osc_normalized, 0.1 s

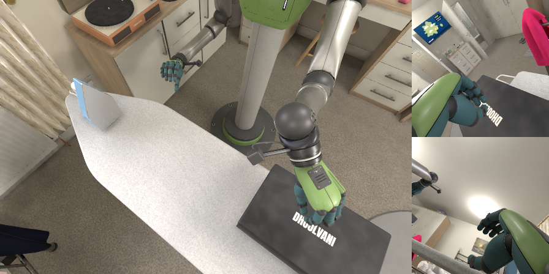R 461 -206 920, 87 47 -14, 12 6 99, 52, tips 15 14 124, 21 80 125, 4 81 125, -13 80 122, -28 83 109. L 732 367 1075, 19 24 -95, -53 -79 -31, 3, tips 15 -39 123, 21 -56 124, 4 -58 125, -13 -60 121, -28 -62 109. Camera 900 217 1588, -39 -25 -89, -51 86 -2

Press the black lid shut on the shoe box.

[0.000, 0.000, 0.000, 0.000, 0.000, 0.000, -0.09, 0.000, 0.000, 0.000, 0.000, 0.000, 0.000, 0.000, 0.000, 0.000, 0.000, 0.000, 0.000, 0.000, 0.000, 0.000, 0.009, 0.085, -0.047, -0.049, 0.035, -0.001, 0.79, 0.000, 0.000, 0.000, 0.000, 0.000, 0.000, 0.000, 0.000, 0.000, 0.000, 0.000, 0.000, 0.000, 0.000, 0.000]
